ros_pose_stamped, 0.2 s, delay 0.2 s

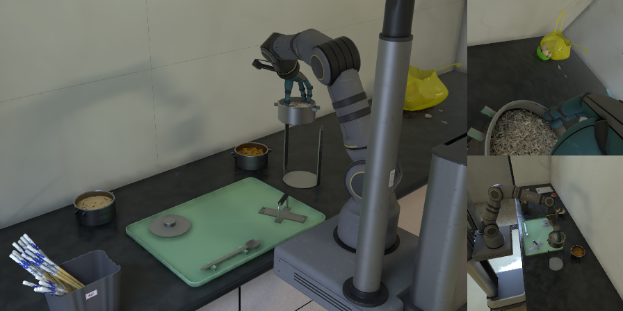R 489 -202 268, 1 -3 -100, 7 -100 4, 78, tips 11 -2 105, 20 88 105, 5 88 105. Base. Camera -565 920 819, 69 -58 -43, -64 -76 -1
pose: {position: {x: 0.4888, y: -0.2019, z: 0.2681}, orientation: {x: 0.999, y: 0.037, z: 0.003, w: 0.017}}
gripper: {position: 0.0776}
thumb: {thumb_x: 0.0114, thumb_y: -0.0020, thumb_z: 0.1055}
index: {index_x: 0.0198, index_y: 0.0882, index_z: 0.1046}
middle: {middle_x: 0.0053, middle_y: 0.0880, middle_z: 0.1055}
base: {forward: 0.0000, left: 0.0000, turn_left: 0.000}

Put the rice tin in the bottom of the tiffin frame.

pose: {position: {x: 0.4811, y: -0.2099, z: 0.2668}, orientation: {x: 1.000, y: -0.002, z: 0.001, w: 0.021}}
gripper: {position: 0.0806}
thumb: {thumb_x: 0.0155, thumb_y: -0.0380, thumb_z: 0.0865}
index: {index_x: 0.0220, index_y: 0.1004, index_z: 0.0985}
middle: {middle_x: 0.0043, middle_y: 0.1181, middle_z: 0.0925}
base: {forward: 0.0000, left: 0.0001, turn_left: 0.000}
